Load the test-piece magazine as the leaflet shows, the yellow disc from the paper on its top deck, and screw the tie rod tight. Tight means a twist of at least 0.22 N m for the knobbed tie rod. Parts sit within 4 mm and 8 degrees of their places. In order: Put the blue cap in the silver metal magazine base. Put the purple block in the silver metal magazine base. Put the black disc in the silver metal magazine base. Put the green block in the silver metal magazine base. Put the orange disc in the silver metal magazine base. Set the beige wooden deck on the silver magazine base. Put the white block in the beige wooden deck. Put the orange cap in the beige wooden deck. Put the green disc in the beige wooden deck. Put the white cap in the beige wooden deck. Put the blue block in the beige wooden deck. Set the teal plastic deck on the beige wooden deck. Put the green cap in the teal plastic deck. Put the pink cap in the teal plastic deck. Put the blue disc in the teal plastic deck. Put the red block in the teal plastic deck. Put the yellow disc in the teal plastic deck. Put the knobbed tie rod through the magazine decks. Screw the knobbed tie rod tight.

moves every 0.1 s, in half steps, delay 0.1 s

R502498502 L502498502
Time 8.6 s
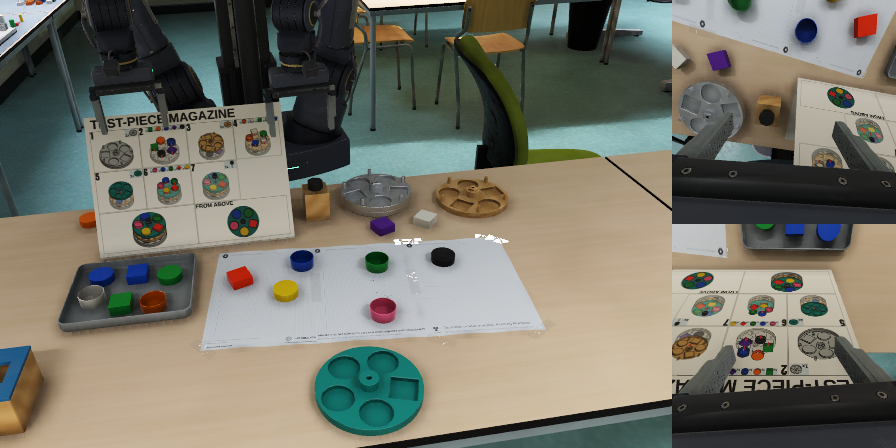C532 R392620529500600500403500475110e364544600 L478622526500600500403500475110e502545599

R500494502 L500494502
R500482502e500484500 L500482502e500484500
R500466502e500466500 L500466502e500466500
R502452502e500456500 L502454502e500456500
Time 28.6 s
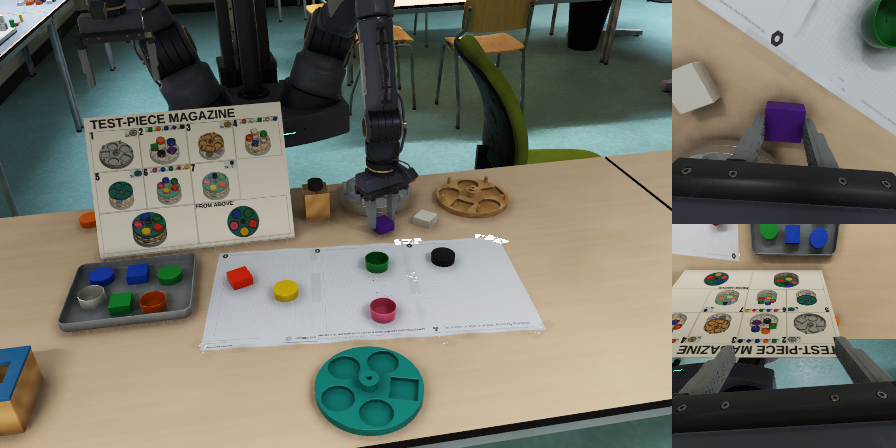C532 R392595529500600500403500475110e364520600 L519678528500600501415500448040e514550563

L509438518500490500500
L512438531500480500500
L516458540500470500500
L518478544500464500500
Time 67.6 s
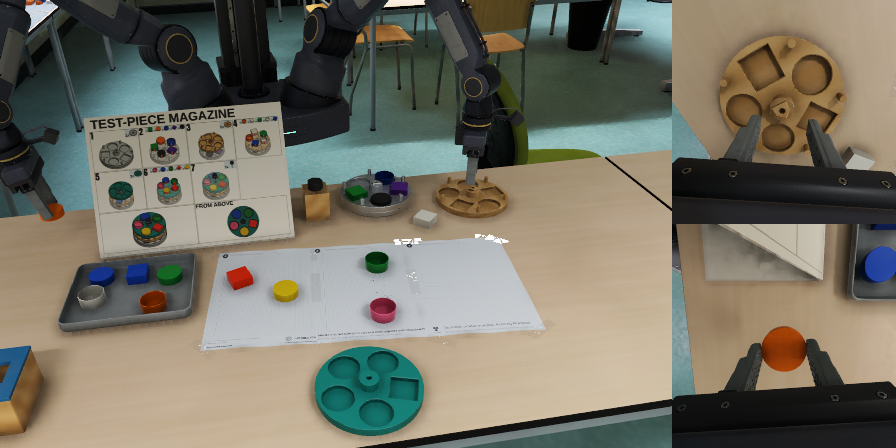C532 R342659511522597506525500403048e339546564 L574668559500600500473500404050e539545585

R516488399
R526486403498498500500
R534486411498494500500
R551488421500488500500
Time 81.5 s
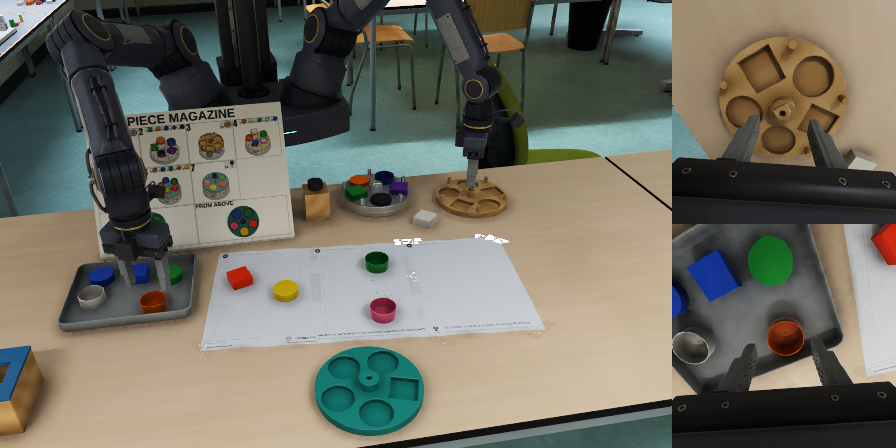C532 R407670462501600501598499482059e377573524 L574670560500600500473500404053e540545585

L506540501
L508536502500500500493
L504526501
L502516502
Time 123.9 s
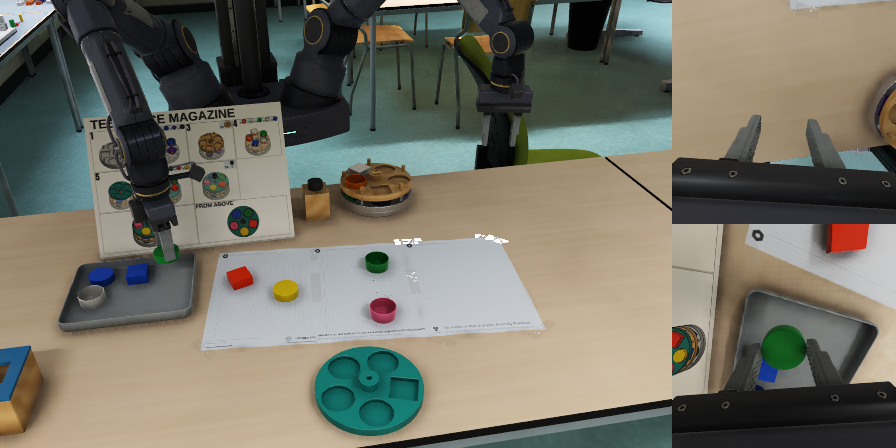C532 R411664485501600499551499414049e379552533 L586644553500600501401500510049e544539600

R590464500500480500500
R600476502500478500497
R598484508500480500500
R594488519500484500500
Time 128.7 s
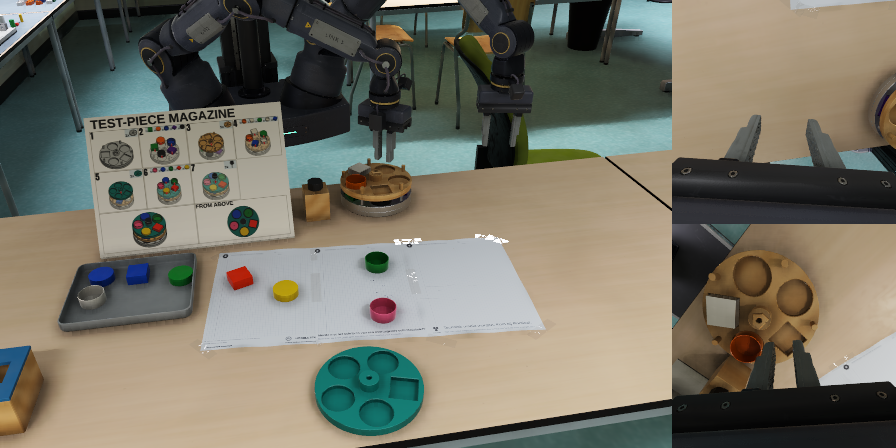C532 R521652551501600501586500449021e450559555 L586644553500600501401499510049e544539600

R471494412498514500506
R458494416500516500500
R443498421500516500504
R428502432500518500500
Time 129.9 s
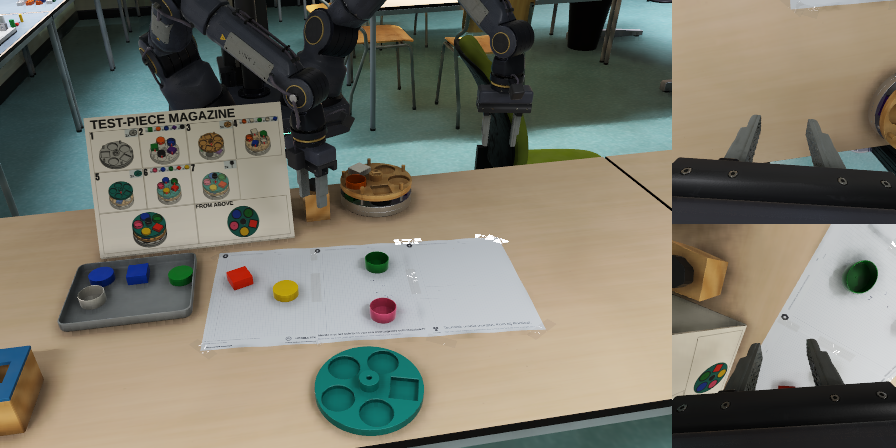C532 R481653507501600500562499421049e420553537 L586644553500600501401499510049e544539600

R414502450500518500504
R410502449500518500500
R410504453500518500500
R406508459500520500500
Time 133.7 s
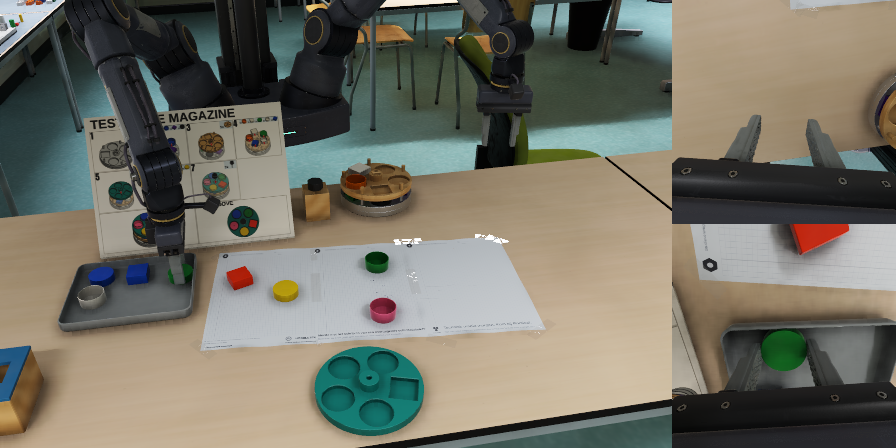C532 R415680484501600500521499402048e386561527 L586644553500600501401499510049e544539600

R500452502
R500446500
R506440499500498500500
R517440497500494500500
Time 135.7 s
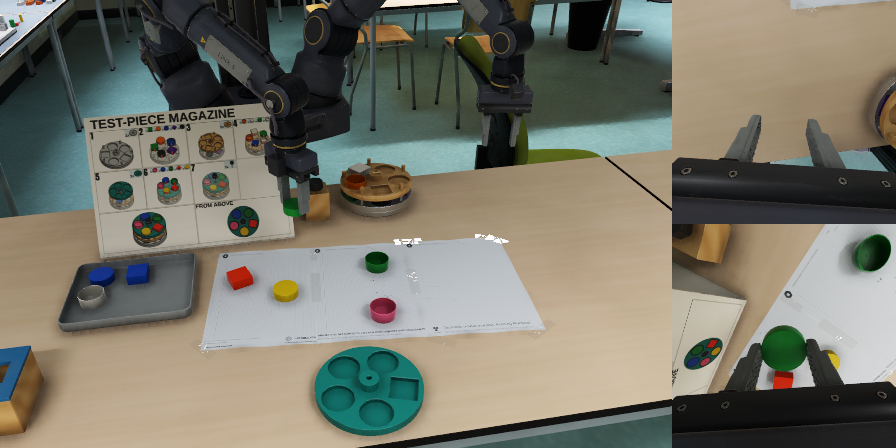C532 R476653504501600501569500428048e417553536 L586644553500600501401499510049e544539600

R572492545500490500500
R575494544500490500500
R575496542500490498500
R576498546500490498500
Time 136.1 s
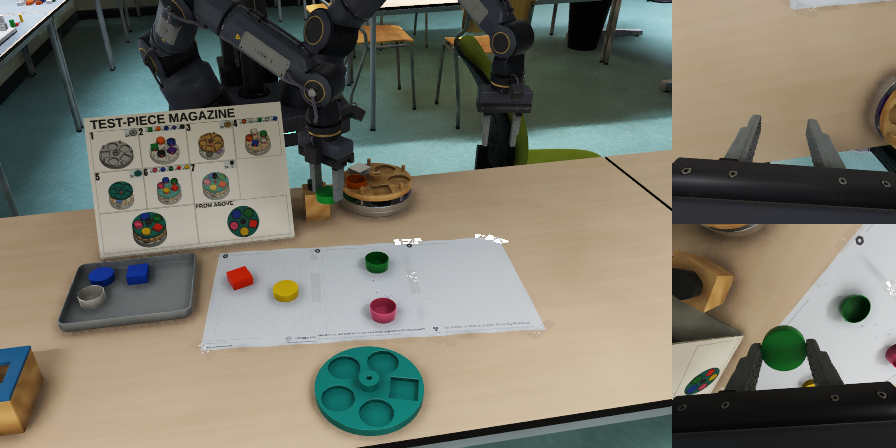C532 R492652513500600500574500433048e428555539 L586644553500600501400499510049e544539600

R576498548500490500500
R572498547500490500500
R569498553500490498500
R561502559498490498500
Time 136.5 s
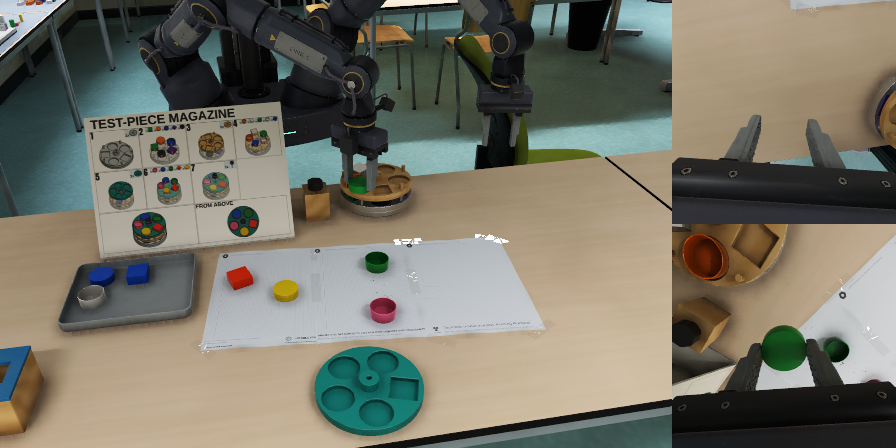C532 R507652522500600500578500438048e440560544 L586644553500600501401500510049e544539600

R554504568498490500500
R541504571500490500500
R528504575500490498500
R517506577500492498500
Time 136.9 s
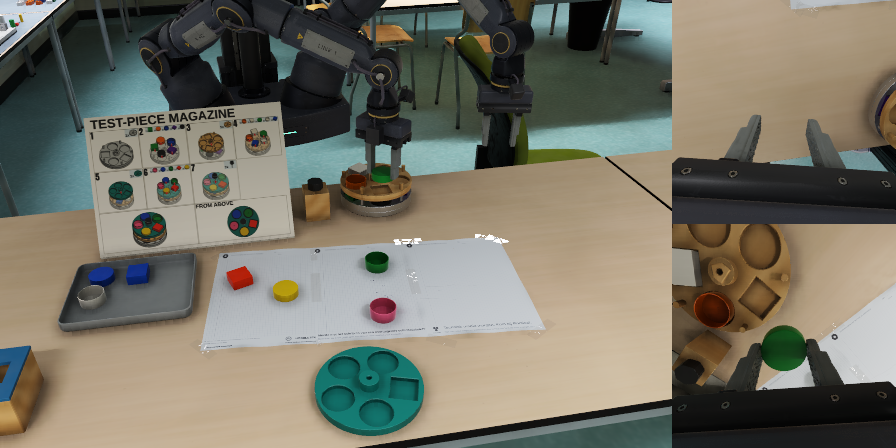C532 R521653537501600500583499445048e450563551 L586644553500600501401499510049e543539600

R510504580500492500500
R506504583500492500500e516492524
R503504584500492500500
R500504582502492500500
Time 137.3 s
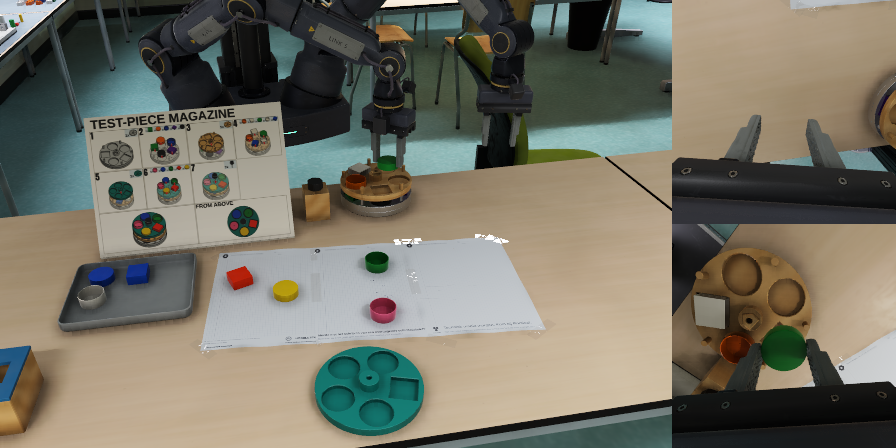C532 R524654554501600500587499450048e453560557 L586644553500600501401499510049e543539600

R499506577502494500500
R498510569500494500500
R496522552
R494532531500496500500
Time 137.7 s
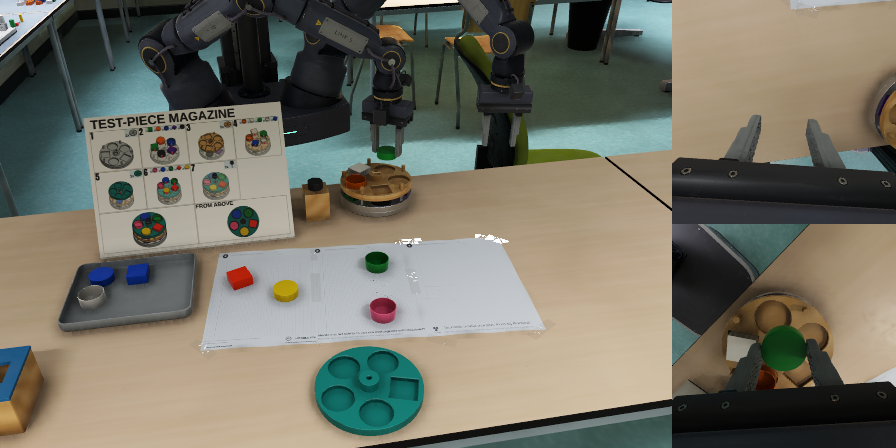C532 R524656569501600501589500454048e456558563 L586644553500600501401499510049e544539600

R493538513
R495536505
R498528502
R500516502
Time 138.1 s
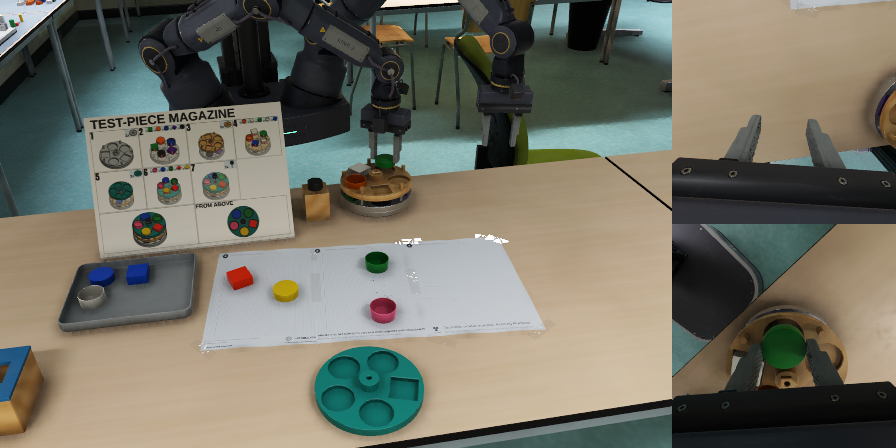C532 R523663575500600500590500456048e459561565 L586644553500600501401499510049e544539600

R498506500
hold
hold
R498498502
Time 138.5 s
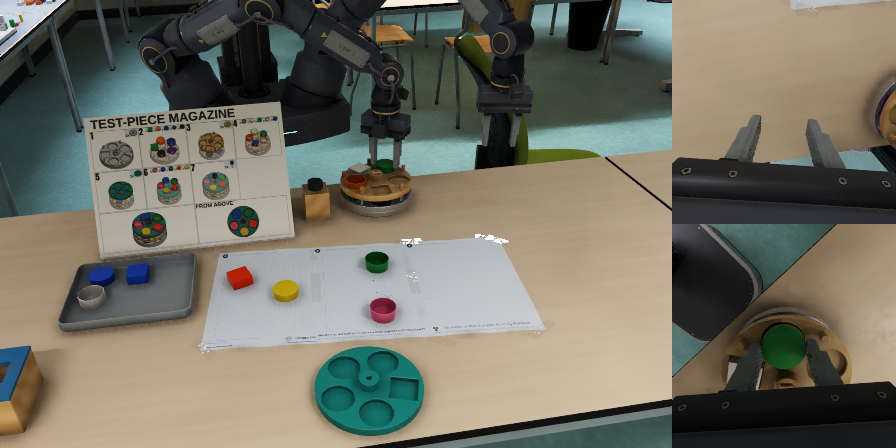C532 R523666575500600500590500456048e459562564 L586644553500600501401499510049e544539600

hold
R499498504
R499500506
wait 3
R498500502
R498504502
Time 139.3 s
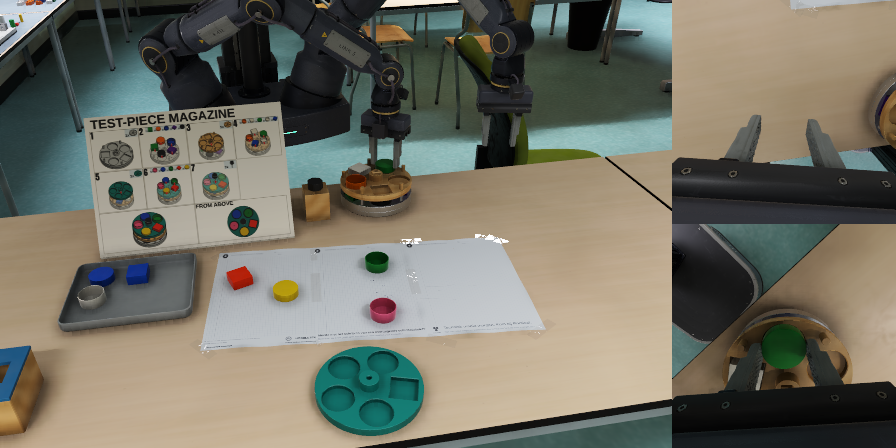C532 R523666575500600500590500456048e460563565 L586644553500600501401499510049e544539600

R498508502
R498510502
hold
hold
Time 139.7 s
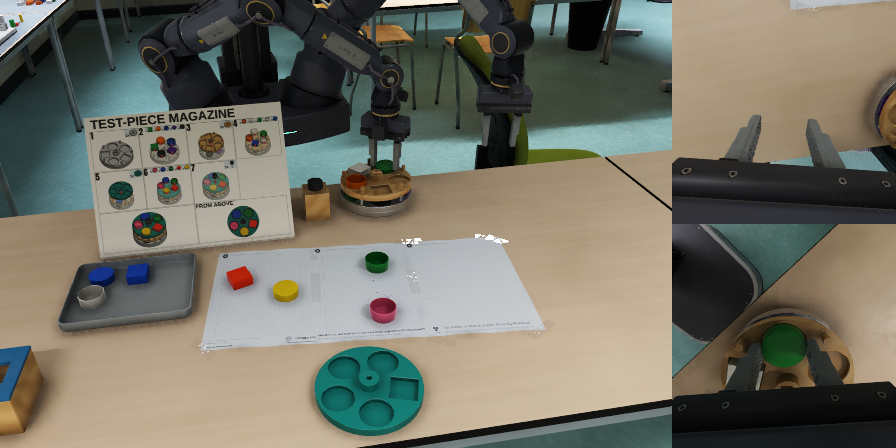C532 R523668575500600500590500456048e460563565 L586644553500600501401499510049e544539600

hold
R498502502
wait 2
R496500501
R496498499
R496496499
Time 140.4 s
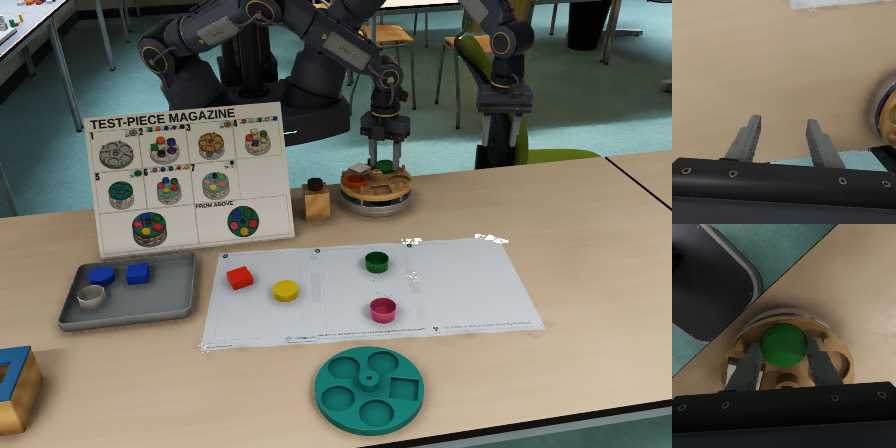C532 R523668575501600500590500456048e460563565 L586644553500600501400499510049e544539600

R498496500
hold
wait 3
R500500502500500500515
R500500502500500500508
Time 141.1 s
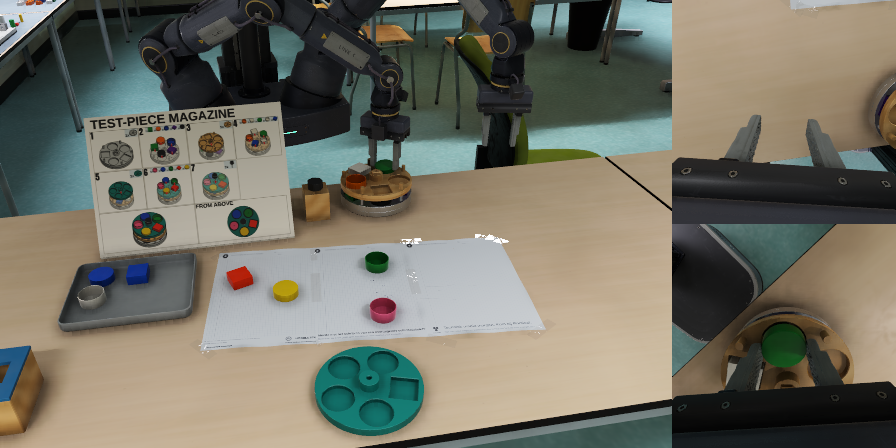C532 R523667574500600500590500456048e460563564 L586644553500600501401499510049e544539600

hold
hold
hold
hold
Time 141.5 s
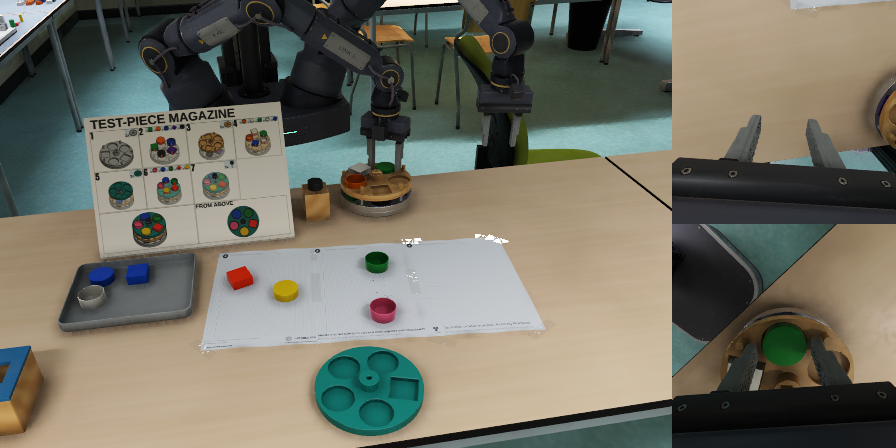C532 R523667575500600501590500456056e460563564 L586644553500600501401499510049e544539600

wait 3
R496492501
R496482499
R496464501
R496448499
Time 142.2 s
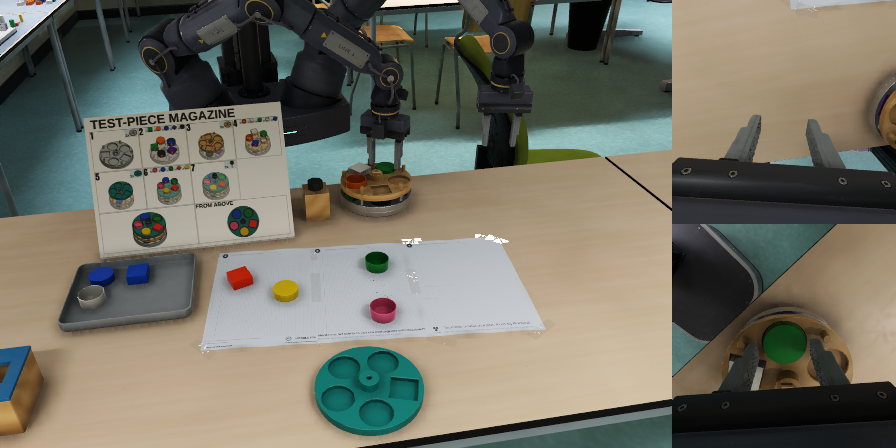C532 R523666574500600500590500456056e459562564 L586644553500600501401499510049e544539600

R496434481500502500500
R495434456
R498458430500502498500
R500484410500504500500
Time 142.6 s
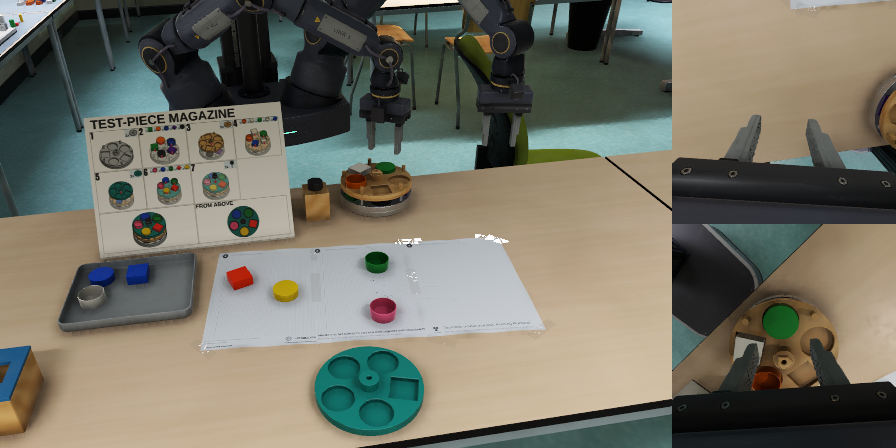C532 R523653570500600500589500455056e454556563 L586644553500600501401499510049e544539600

R502496400
R499496402500504500500
R487494405498504500500
R472494405498506500500
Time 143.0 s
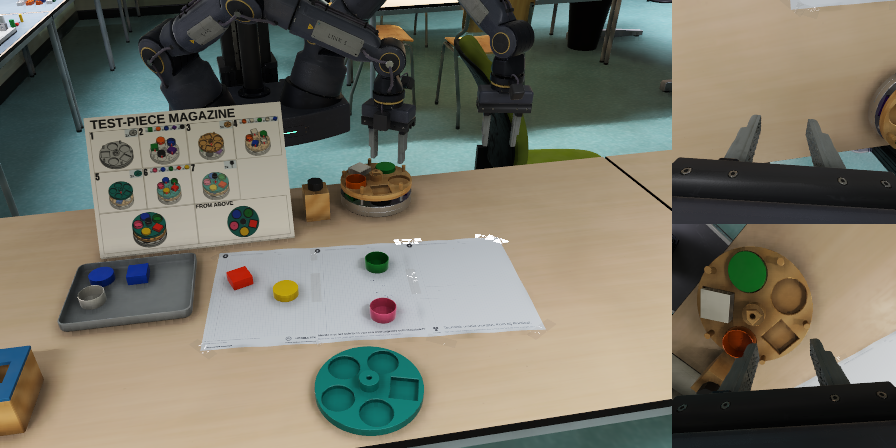C532 R523651549500600501588500453056e451560555 L586644553500600501401499510049e544539600

R457496412500506500500
R443500417500506500500
R431500429498506500500
R421500439498506498500
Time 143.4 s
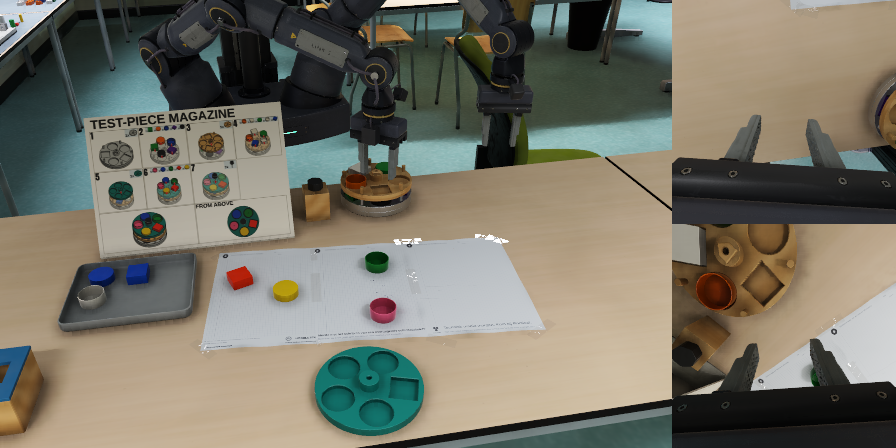C532 R515651530500600501586500449056e445562547 L586644553500600501401499510049e544539600

R413502444500506500500
R411508447500506500500
R414506452500506500500
R412502452500506500500
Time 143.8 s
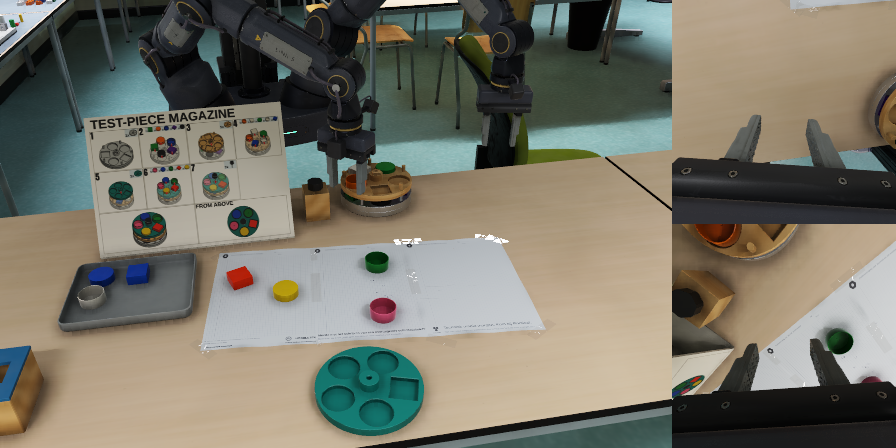C532 R498652517501600500584499446056e432557540 L586644553500600501401499510049e544539600

R413500454500506500500
R410498453500506500504
R408494453500506500500
R410494453500506500500
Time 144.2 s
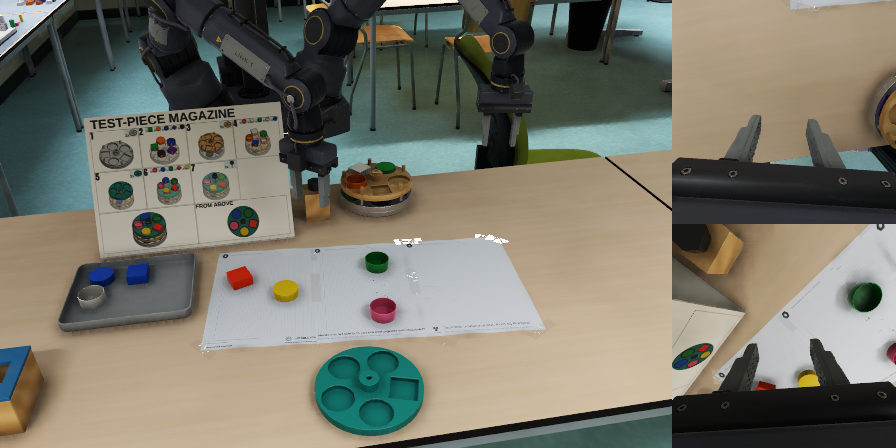C532 R479652506501600500581499442056e418554536 L586644553499600501401499510049e544539600

R408498451500508500500
R408504449500508500497
R410506453500506502500
R409506457500506502500
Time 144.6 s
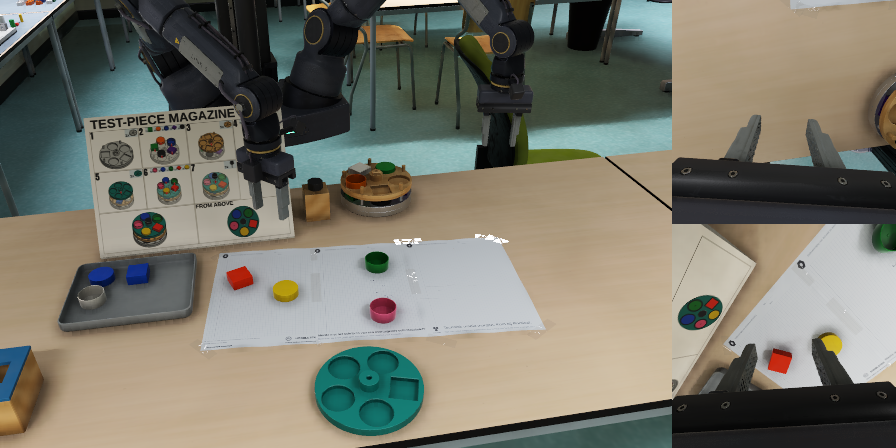C532 R460652495501600500578499438060e405552533 L586644553500600501401499510049e544539600

R406506463500506500500
R407506465500504500500
R405506464500504500500
R407506465500506500500
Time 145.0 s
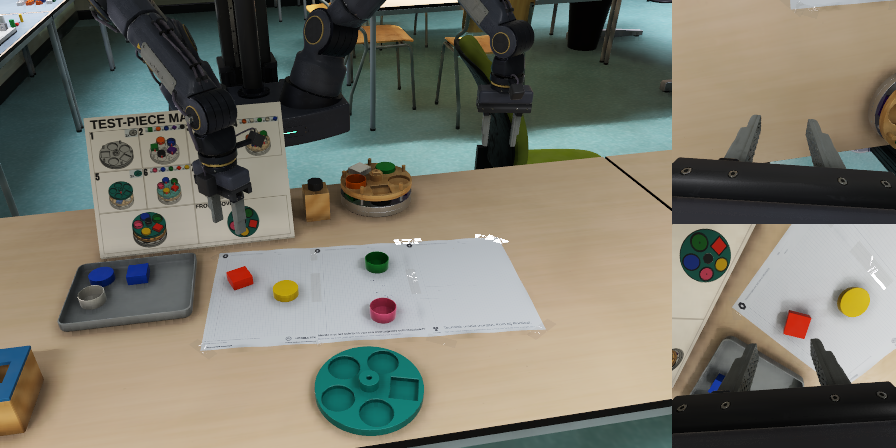C532 R440654486501600501576500435057e393552532 L586644553500600501401499510049e544539600

R406506469498506500500
R402508470498506500500
R402508472500504500500
R403508474500504500500e449518500
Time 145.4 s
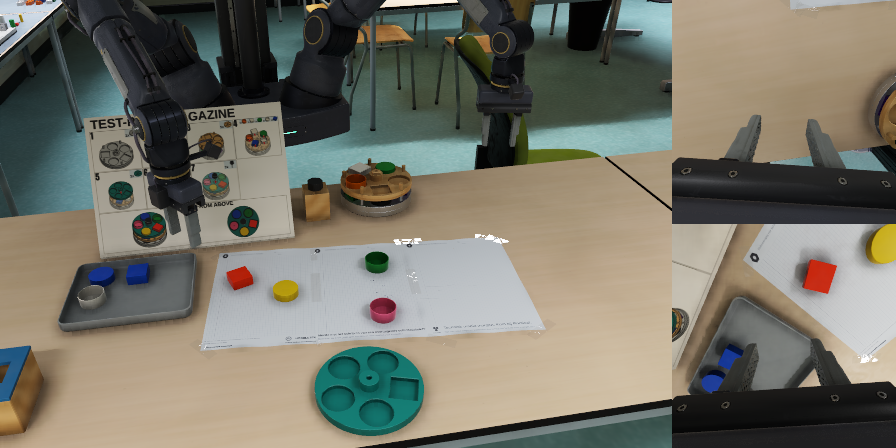C532 R421656479501600500573499432057e382553532 L586644553500600501401499510049e544539600

R406510479500504500500
R402512480500506500500
R402514480
R400516478500504502500
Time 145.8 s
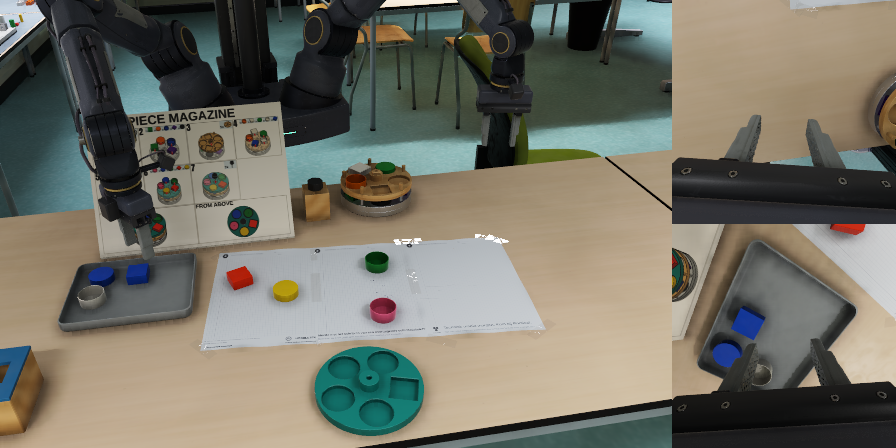C532 R400658473501600500571499429057e372557533 L585644553500600501401499510049e544539600

R404518479500506502500
R412522482
R441534490
R468544496500502500500
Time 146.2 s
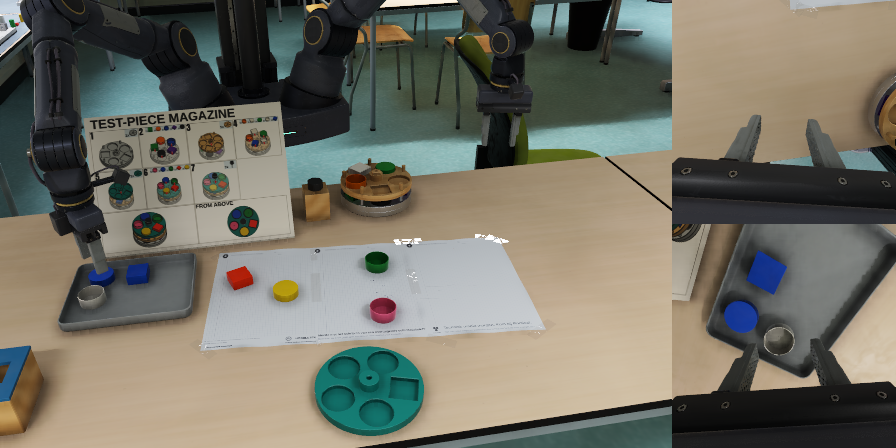C532 R380662468501600500568500427057e364562533 L585644553500600501401500510049e544539600

R490536500
R498522502
R502508502498500500500
R502502502
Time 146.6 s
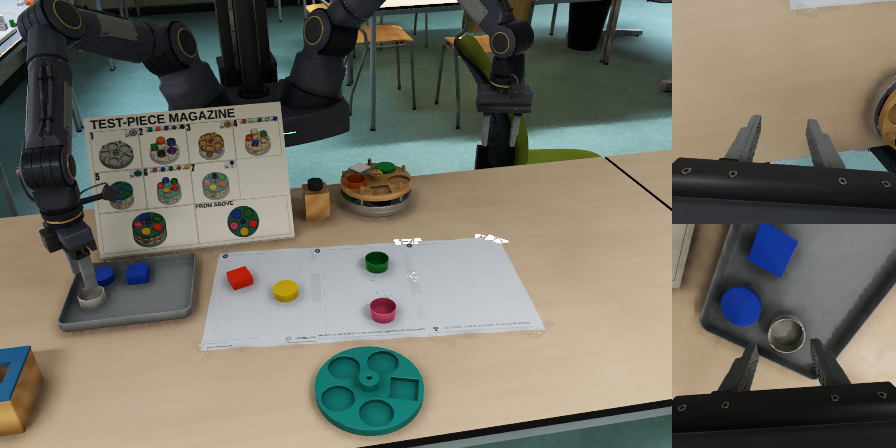C532 R376670467501600501568500426057e362567531 L585644553500600501401500510049e544539600

R500498502
hold
R500500502
R500506500
R500516500
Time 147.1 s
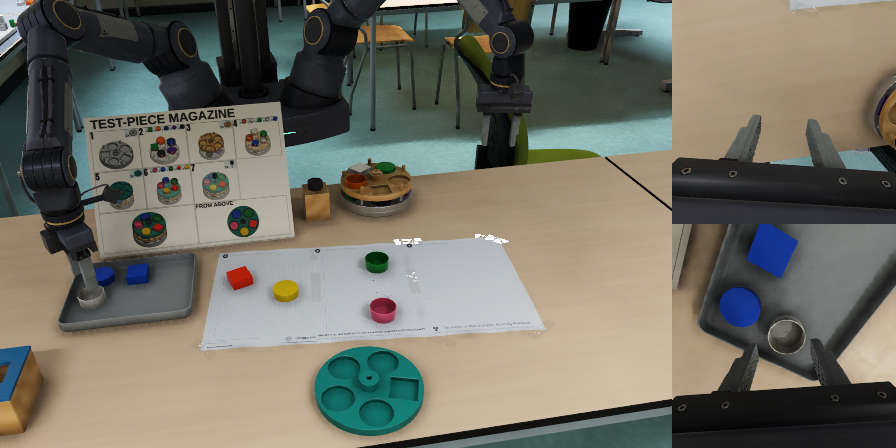C532 R376670467501600500568499426057e362567531 L585644553500600501401500510049e544539600

R502532498
R503542496
R502536498
R500522500
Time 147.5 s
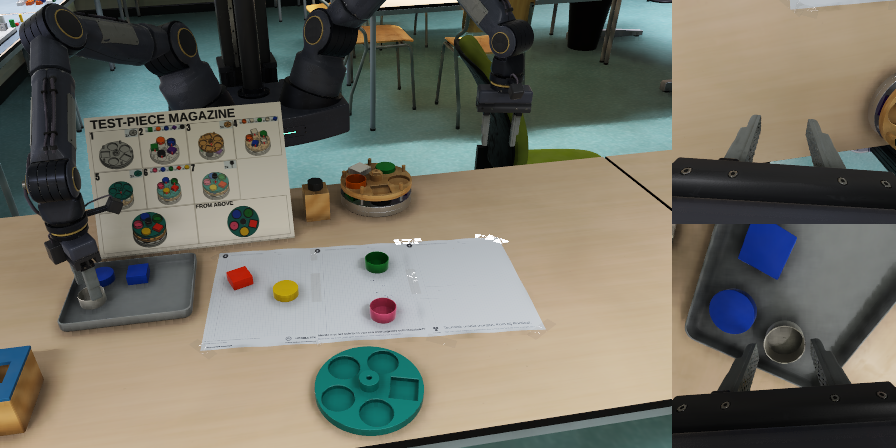C532 R376677467501600500568499426057e363572529 L585644553500600501401500510049e544539600

R500510502
hold
hold
R500498502500500500495
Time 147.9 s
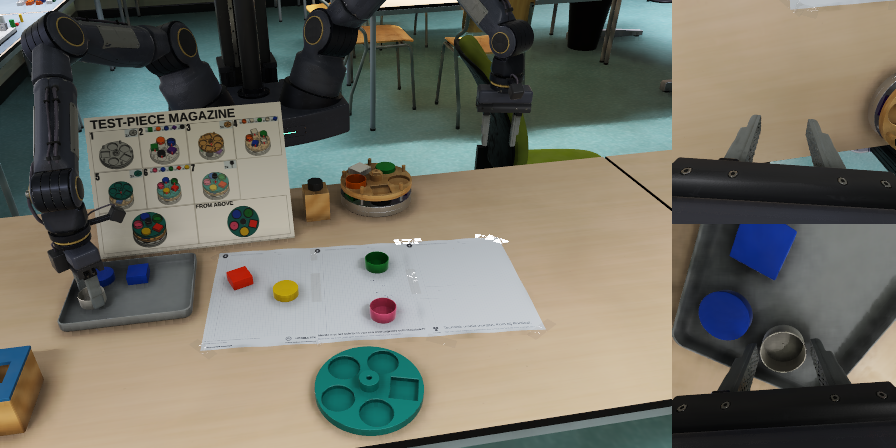C532 R377680467501600500568499426057e363574528 L585644553500600501401500510049e544539600

hold
hold
hold
R500498502500500500495
hold
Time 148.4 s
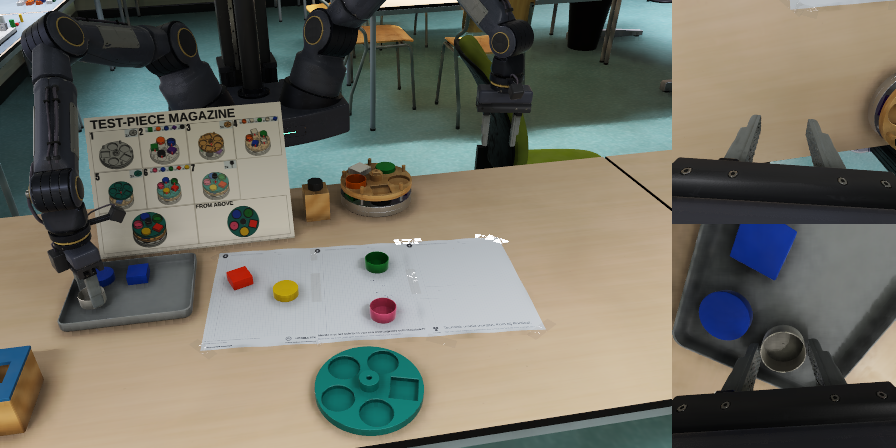C532 R377680467501600500568499426048e363574528 L585644553500600501401500510049e544539600

R500498500500500500495
hold
R500500502
hold
hold
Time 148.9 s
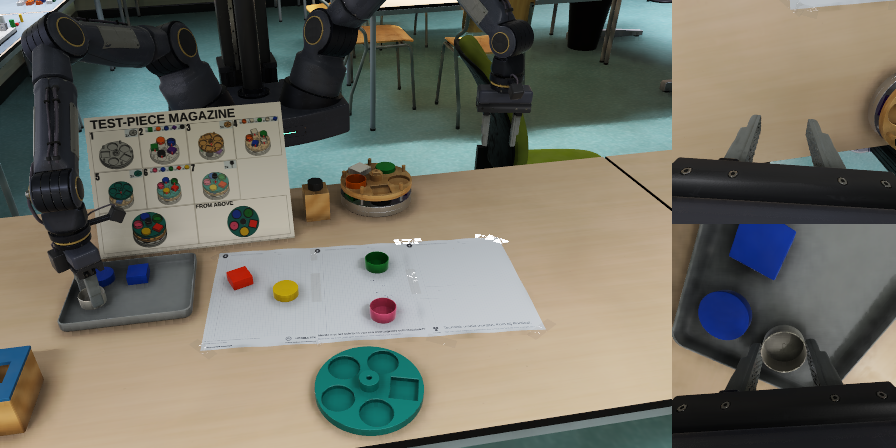C532 R377680467501600500568499426047e363574528 L585644553500600501401500510049e544539600

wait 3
R500500502
hold
hold
R499494504
R499486504
R500472502
R500462500
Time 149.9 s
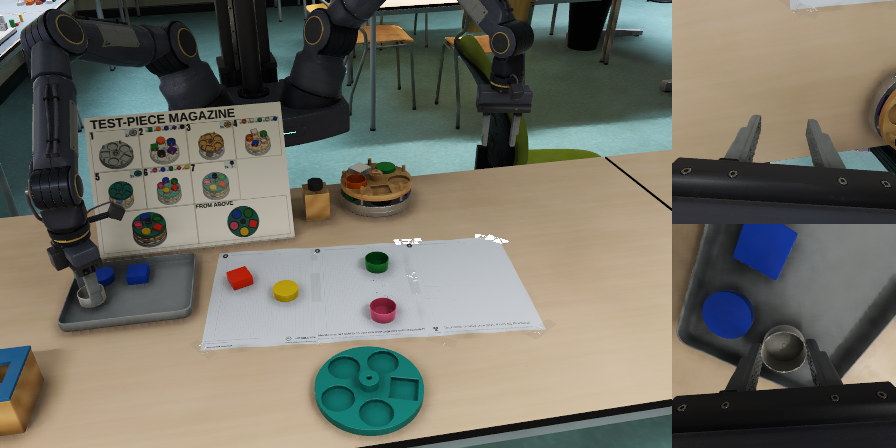C532 R376678467501600500568500426047e363573528 L585644553500600501401500510049e544539600

R500450502
R501442504
R507436506500502500500
R519436506500504500500
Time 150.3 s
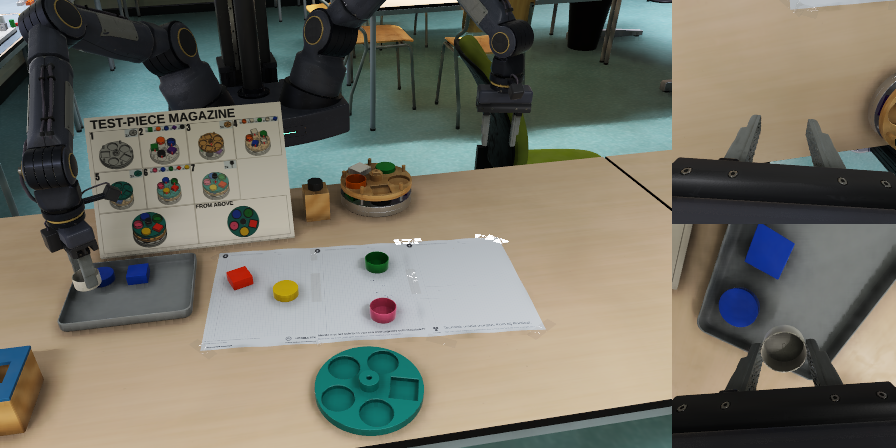C532 R377667467501600500568499426047e362567531 L585644553500600501401500510049e544539600

R539448510500506500500
R560460516500510500500
R575478521500512500500
R583488523500514500500
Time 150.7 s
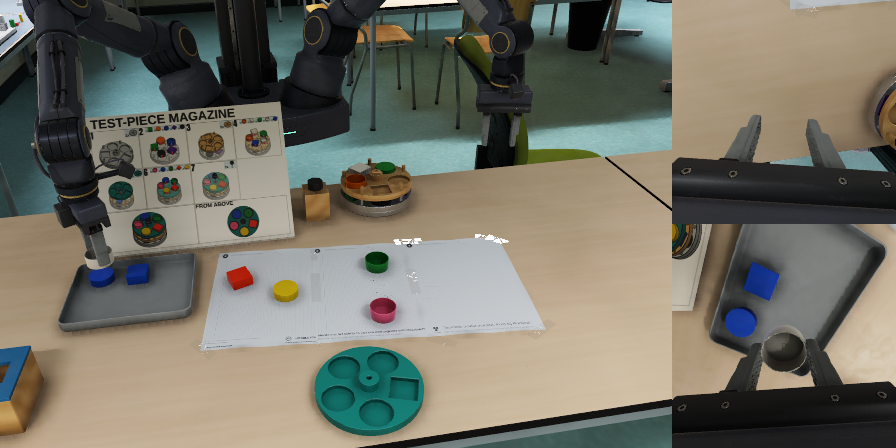C532 R387657470501600500563499422047e366558534 L585644553500600501400500510049e544539600

R585492523500516500500
R583488523500516500500
R581490525500514498500
R581494525500514498500
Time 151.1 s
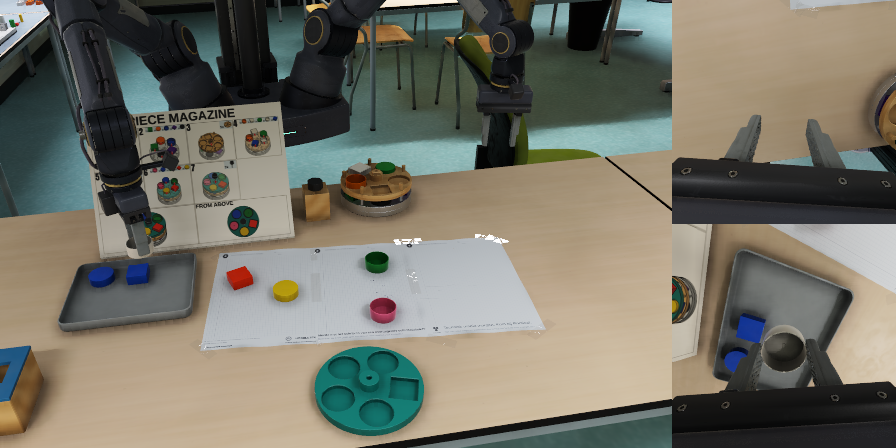C532 R405656474501600500554499416047e375554534 L586644553500600501401500510049e544539600

R584496527500514500500
R586494528500514500500
R587494532500514500500
R583496533500514500500
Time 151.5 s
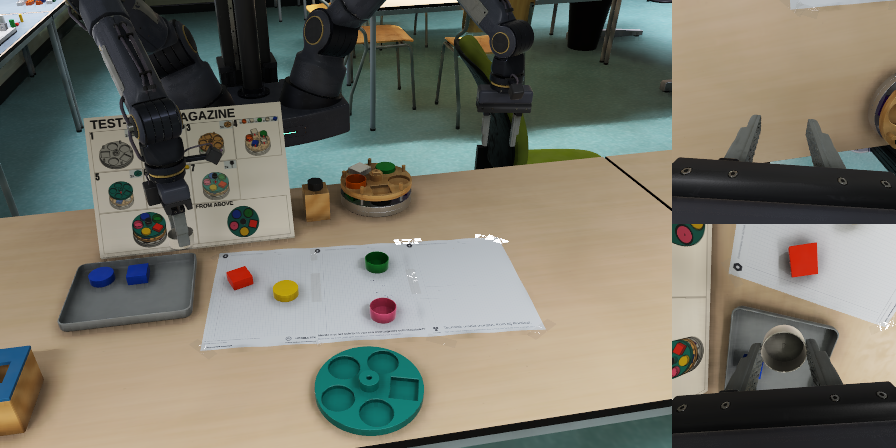C532 R423655480501600500544499410047e385551533 L586644553500600501401500510049e544539600

R583498533500512500500
R585498532500512498500
R587498534500512498500
R582498537500512500500
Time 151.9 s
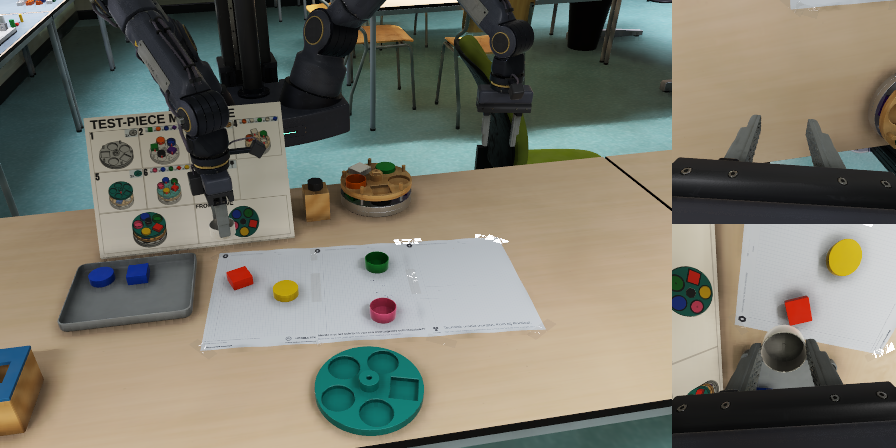C532 R442654487501600500535499407047e396550534 L586644553500600501401500510049e544539600

R580494539500512500500
R580492539500510500500
R580494539500510500500
R578496538500510498500
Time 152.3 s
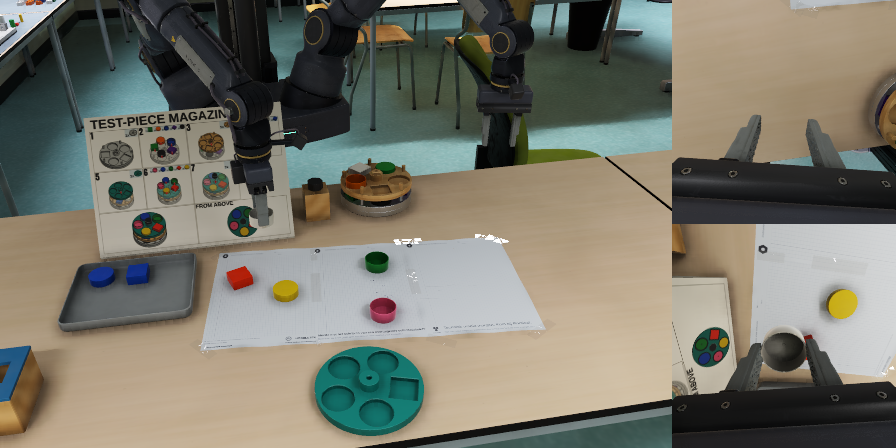C532 R460653495500600500528500404047e408550535 L586644553500600501401499510049e544539600

R578496540500510498500
R577496542500510500500
R577496542500510500500
R575496542500510498500
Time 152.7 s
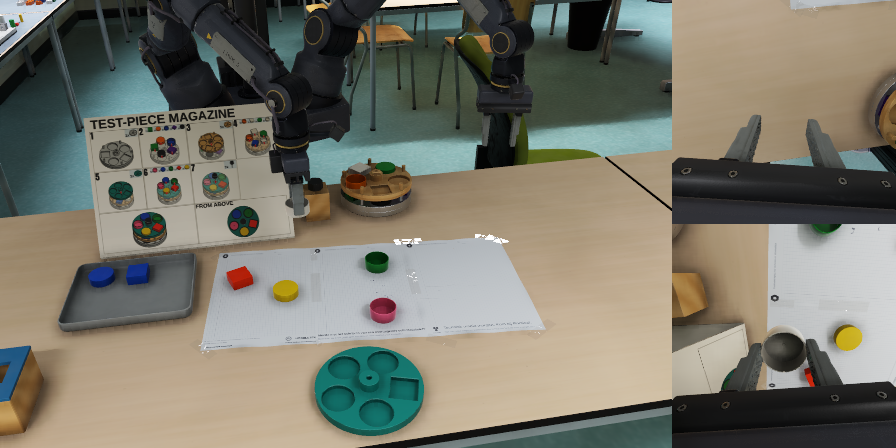C532 R477653504500600500520500402047e419551538 L586644553500600501401499510049e544539600

R577494542500510498500
R575492544498508500500
R579494545498508500500
R579496545500510500500
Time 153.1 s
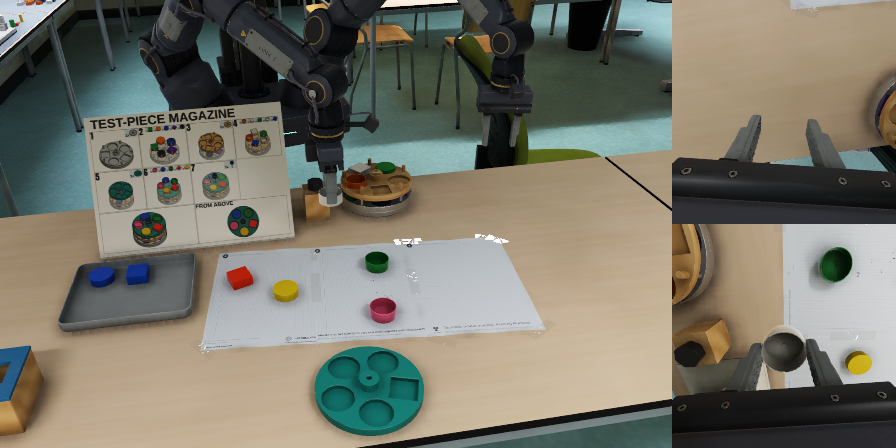C532 R494652513501600499513499401047e431553543 L586644553500600501401499510049e544539600

R574500546500510500500
R572500545500510498500
R574498548500510498500
R570498549500508500500
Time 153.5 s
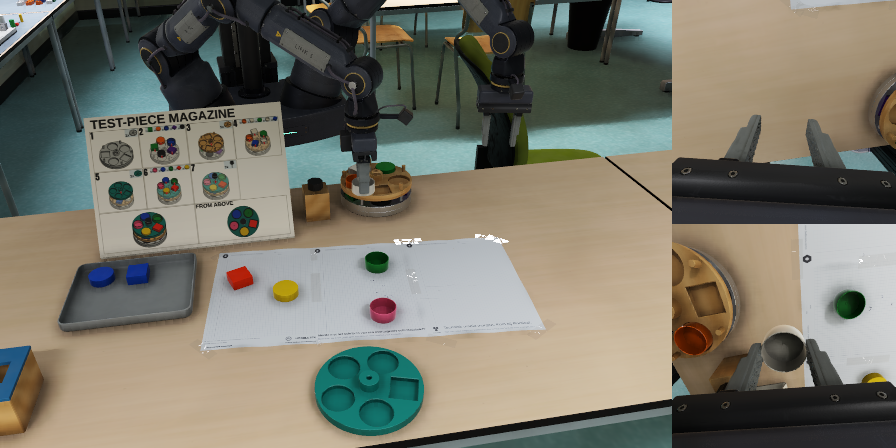C532 R511652522501600500506500400047e443558549 L586644553500600501401499510049e544539600

R565498554500508500500
R558498559500510498500
R550500567498512498500
R542504574498512500500
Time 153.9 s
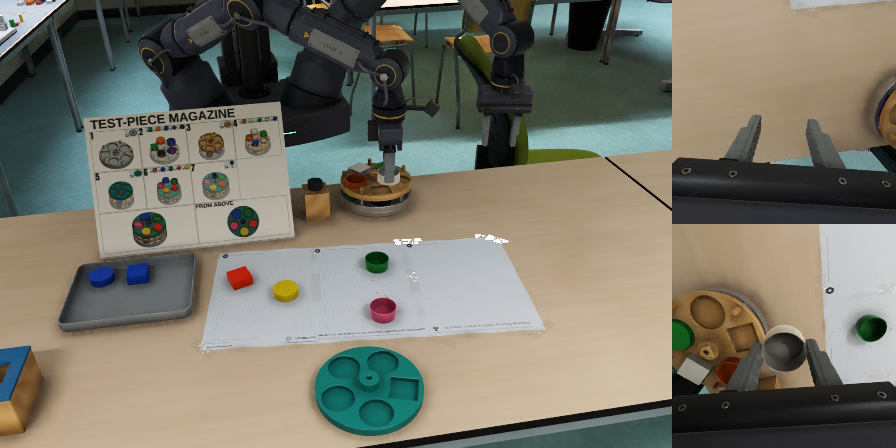C532 R524652534501600500498500400047e454563556 L586644553500600501401499510049e543539600

R527508579500512500500
R514508580500512498500
R507508577500510498500
R504512570500508500500
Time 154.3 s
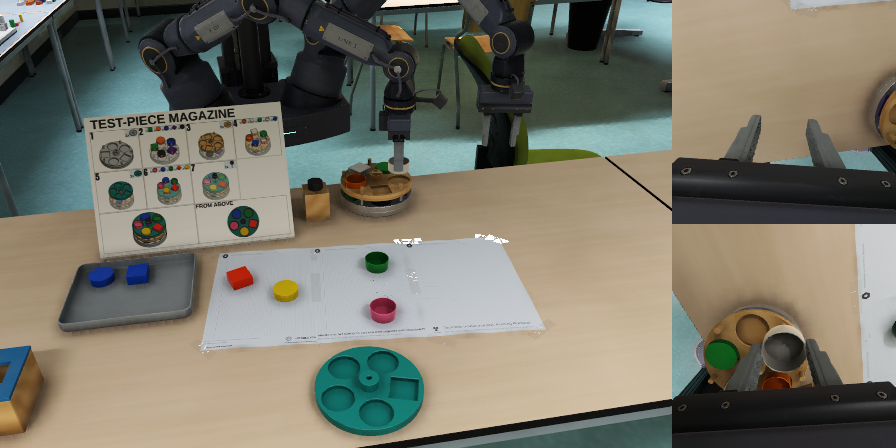C532 R530654551501600499490499401047e459562564 L586644553500600501401499510049e543539600

R504524550502506500500
R502538529502504500500
R502542513
R499540506
